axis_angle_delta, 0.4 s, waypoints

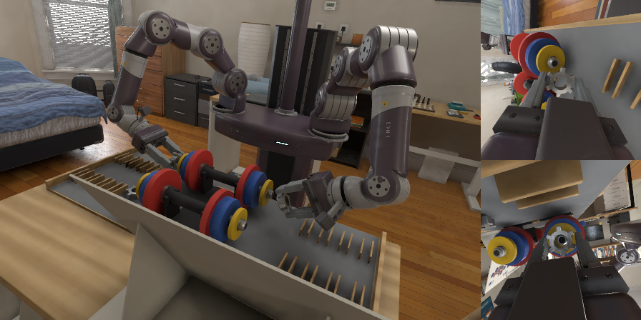R 387 -175 83, -2 90 -44, -100 0 4, 52. L 411 187 91, -16 -82 -55, 4 55 -83, 52. Base. Camera 979 330 455, -81 -39 -43, -47 88 9

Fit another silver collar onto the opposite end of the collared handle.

right position: 0.0 0.0 0.0; gripper: 4.2
left position: -1.8 -0.4 -0.3; rotation: -0.60 -0.68 -0.42 35.6; gripper: 4.2
base: 0.0 0.0 0.0
